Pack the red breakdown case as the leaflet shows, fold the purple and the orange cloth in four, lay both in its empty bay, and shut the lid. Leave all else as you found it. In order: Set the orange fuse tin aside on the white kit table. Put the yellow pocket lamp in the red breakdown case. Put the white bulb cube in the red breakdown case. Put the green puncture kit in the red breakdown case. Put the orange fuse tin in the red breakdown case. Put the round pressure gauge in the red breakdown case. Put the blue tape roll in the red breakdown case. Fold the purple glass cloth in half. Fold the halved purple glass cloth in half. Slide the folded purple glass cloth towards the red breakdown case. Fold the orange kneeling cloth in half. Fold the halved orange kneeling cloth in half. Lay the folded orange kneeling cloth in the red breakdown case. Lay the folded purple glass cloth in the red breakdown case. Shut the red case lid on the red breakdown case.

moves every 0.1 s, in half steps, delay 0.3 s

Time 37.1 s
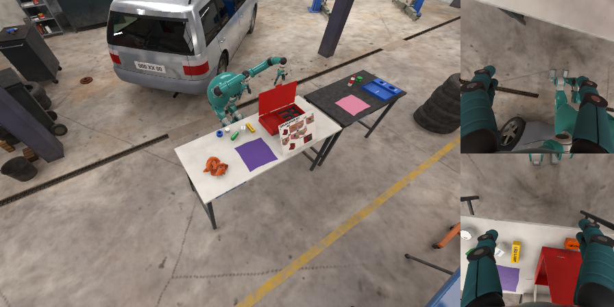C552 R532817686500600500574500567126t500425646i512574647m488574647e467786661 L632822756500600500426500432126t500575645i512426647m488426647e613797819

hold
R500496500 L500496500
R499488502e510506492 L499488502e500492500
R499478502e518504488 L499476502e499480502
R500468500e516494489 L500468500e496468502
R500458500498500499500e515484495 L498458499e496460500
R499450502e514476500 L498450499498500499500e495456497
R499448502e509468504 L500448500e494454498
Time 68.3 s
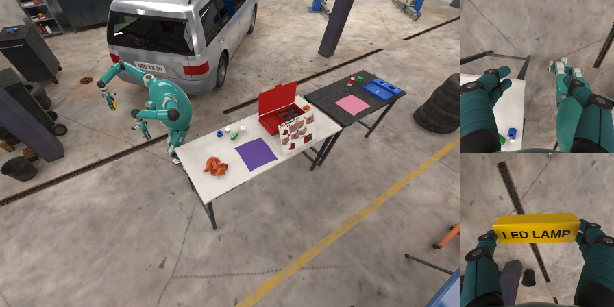C552 R189829665500600500532500405125t500426646i512569646m488569646e225758733 L317812542500600500441500581086t500553646i512449647m488449647e391747533

B543501534
B546502536
B550503539
B553503542
B555502544
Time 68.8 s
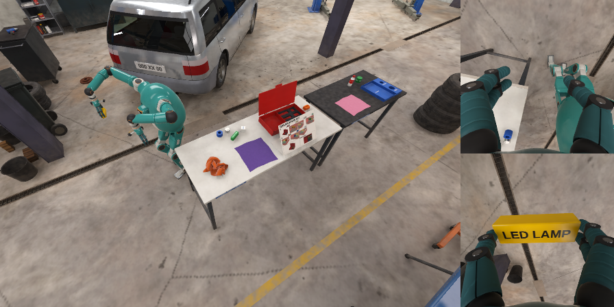C552 R173829635500600500542500409125t500426646i512569646m488569646e201758707 L314812527500600500432500573086t500553646i512449647m488449647e388747527

B559502546
B562503548
B564504550
B566504552
B568504554
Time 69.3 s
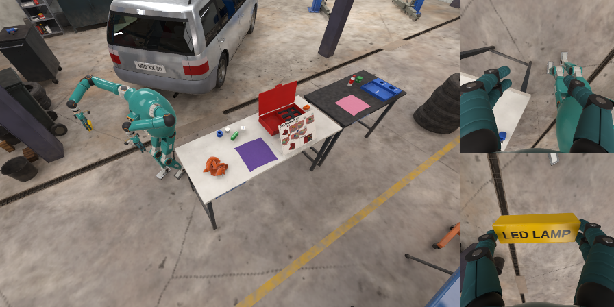C552 R155829588500600500557500418125t500426646i512569646m488569646e172758666 L313812506500600500421500561086t500553646i512449647m488449647e386747518

B570504556
B572504557
B573504557
B574505558
B574505558
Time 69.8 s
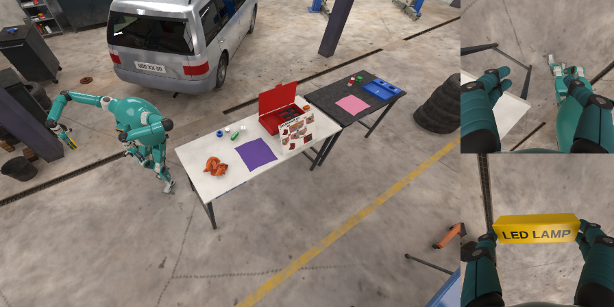C552 R145829529500600500572500431125t500426646i512569646m488569646e147758609 L316812479500600500410500544086t500553646i512449647m488449647e385747507

B576505560
B576504561
B576504560
B576505559
B576505560
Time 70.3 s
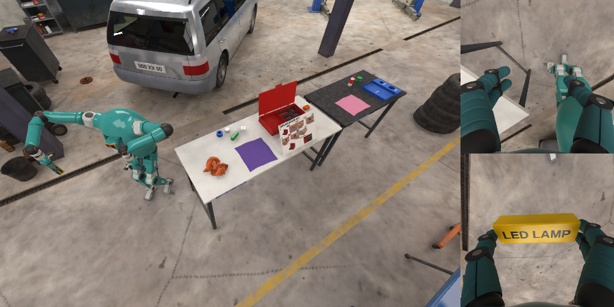C552 R148829462500600500586500448125t500426646i512569646m488569646e132758541 L325812452500600500403500523086t500553646i512449647m488449647e387747494

Rt500516505i500486504m500487503 B575505560
B574504559
B573504557
Rt500518505m500486503 B571504556
B570504555
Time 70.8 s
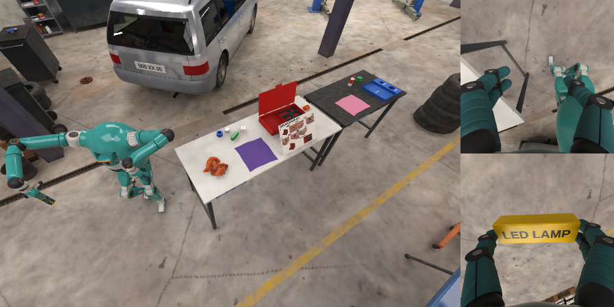C552 R166829397500600500595500469126t500426646i512569646m488569646e132758470 L341812426500600500400500501086t500553646i512449647m488449647e391747482

B568504554
B567504552
B564503550
B561503548
B559503547
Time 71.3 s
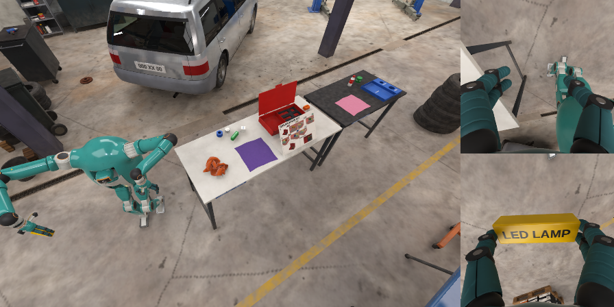C552 R195829341500600501599500489126t500426646i512569646m488569646e147758405 L360812407500600500402500480086t500553646i512449647m488449647e398747471

B557503545
B553502542
B550502539
B547502537
B543502534
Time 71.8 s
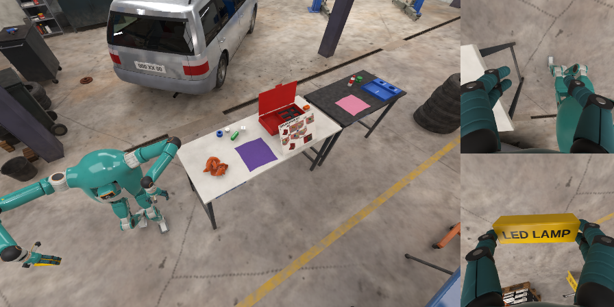C552 R229829300500600500600500507126t500426646i512569646m488569646e171758353 L380812393500600500407500463086t500553646i512449647m488449647e406747463

B540501532
B537501529
B533501526
B529501523
B524501519
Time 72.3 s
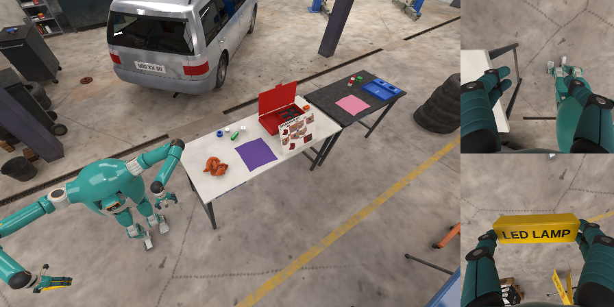C552 R258829274500600500598500520126t500426646i512569646m488569646e194758318 L395812386500600500413500451086t500553646i512449647m488449647e412747459

B520500516
B516500513
B512500509
B508500506
hold
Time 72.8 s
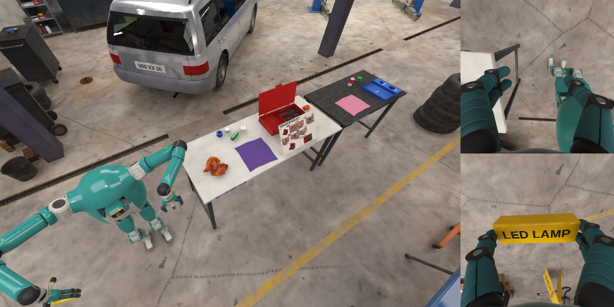C552 R276829260500600500596500528126t500426646i512569646m488569646e211758298 L405812383500600500417500444086t500553646i512449647m488449647e416747456

B502500502
B505500504
B510500507
B514500511
B519500514
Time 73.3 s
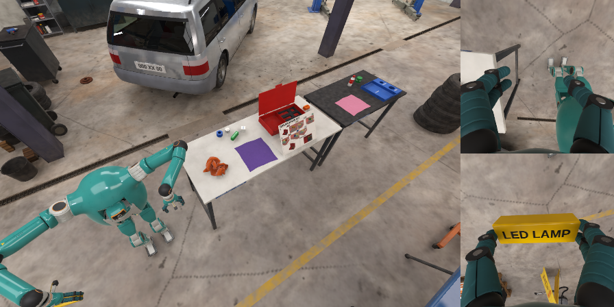C552 R280829258500600500596500529126t500426646i512569646m488569646e215758293 L406812382500600500418500443086t500553646i512449647m488449647e417747456

B523501517
B527501520
B530501524
B534501527
B538501530
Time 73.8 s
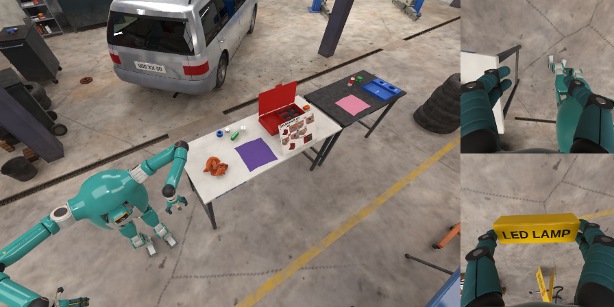C552 R293829249500600500594500534126t500426646i512569646m488569646e225758283 L413812380500600500421500439086t500553646i512449647m488449647e420747454

B543501533
B546501535
B549501538
B552502540
B556502543
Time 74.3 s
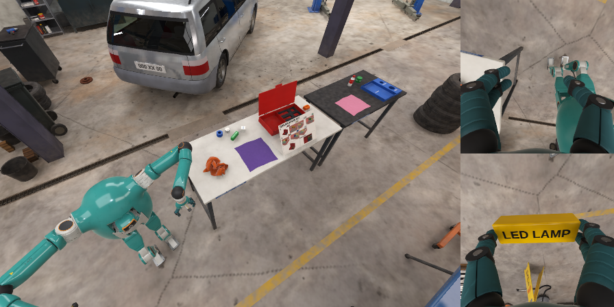C552 R323829234500600500590500544126t500426646i512569646m488569646e250758261 L427812378500600500428500431086t500553646i512449647m488449647e425747452

B558503545
B561503548
B564503549
B566503551
B567503552
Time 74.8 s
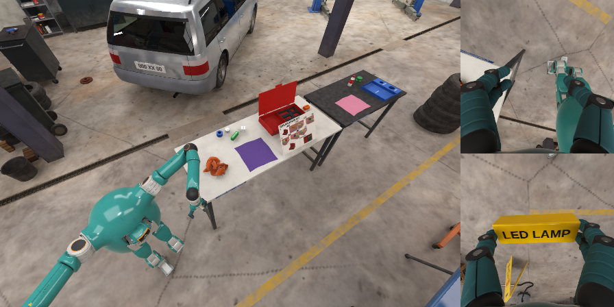C552 R368829217500600500581500558126t500426646i512569646m488569646e290758233 L449812376500600500440500420086t500553646i512449647m488449647e434747449

B569503554
B572504556
B572504556
B574504557
B575504558
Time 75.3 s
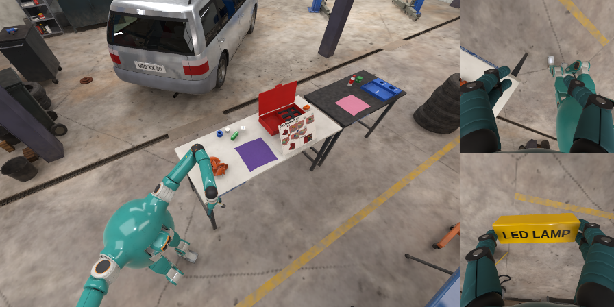C552 R427829208500600500568500573126t500426646i512569646m488569646e347758208 L474812379500600500457500410086t500553646i512449647m488449647e446747448

B575504558
B575504558
B576504559
B576504559
B575504558
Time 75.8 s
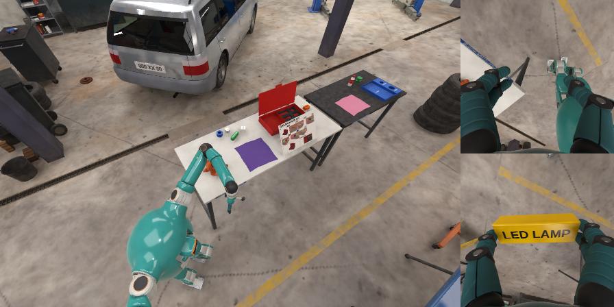C552 R493829210500600500551500586126t500426646i512569646m488569646e414758194 L502812388500600500478500403086t500553646i512449647m488449647e459747449

B574504558
B574504558
B573504557
B571503555
B571503554
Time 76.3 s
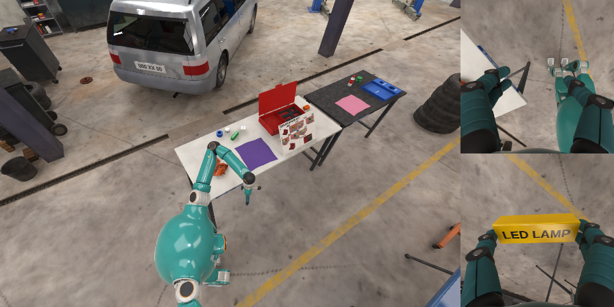C552 R557829228500600500531500595126t500426646i512569646m488569646e484758194 L527812403500600500500500400086t500553646i512449647m488449647e472747453

B569503553
B566503551
B563503549
B561503548
B559503546
